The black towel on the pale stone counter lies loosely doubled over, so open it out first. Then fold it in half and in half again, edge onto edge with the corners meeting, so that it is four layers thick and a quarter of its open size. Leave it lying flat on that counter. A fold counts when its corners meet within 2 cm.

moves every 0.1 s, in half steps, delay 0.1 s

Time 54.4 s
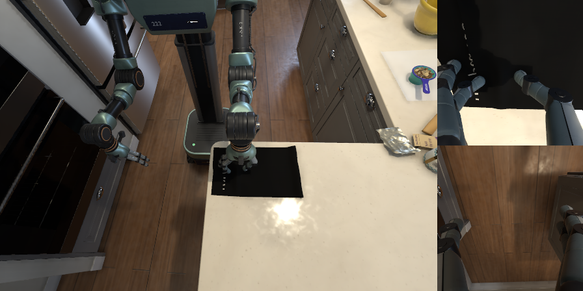C562 R386690335500600501600500493126t500425646i512574647m488574647e391644414 L506662312501600491600498494056t500514646i512426647m488456647e510633391

hold
hold
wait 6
L501500502499500498500
L502504503
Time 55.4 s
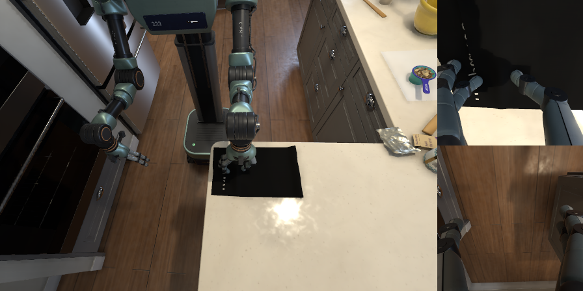C562 R386690335500600501600500493126t500425646i512574647m488574647e391644414 L506662312501600491600498494053t500509646i512426647m488453647e510633391

L502508503498500497500
L504508502
L501508502497500499500
L501506502
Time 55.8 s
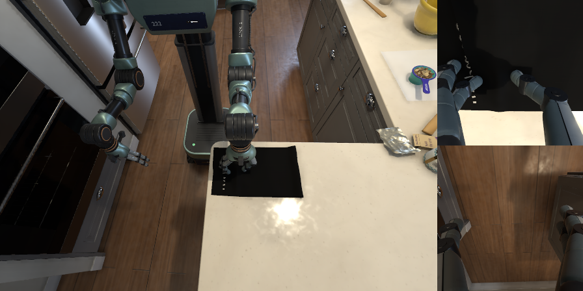C562 R386690335500600501600500493126t500425646i512574647m488574647e391644414 L507664312503599490600496494053t500509646i512426647m488453647e510634392

L499506503
hold
L501504502501500497500
L501504502
hold
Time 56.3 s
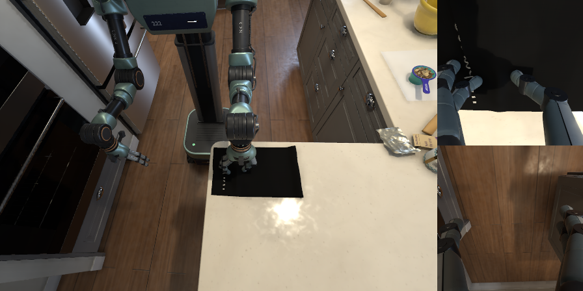C562 R386690335500600500600500493126t500425646i512574647m488574647e391644414 L507664312503599489600497494053t500509646i512425646m488453647e510635392

hold
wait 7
L499504503503500498500
L499504503505500497500
hold
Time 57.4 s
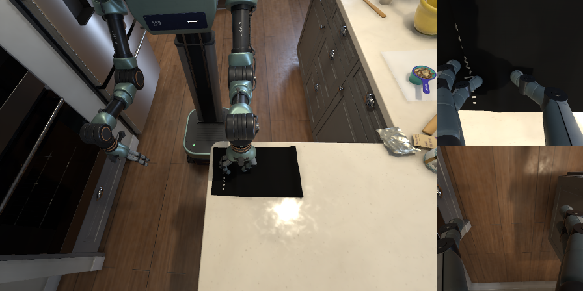C562 R386690335500600500600500493126t500425646i512574647m488574647e391644414 L507664312503600491600497494053t500509646i512426646m488453647e510634392

hold
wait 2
L501498502500500500500
hold
hold
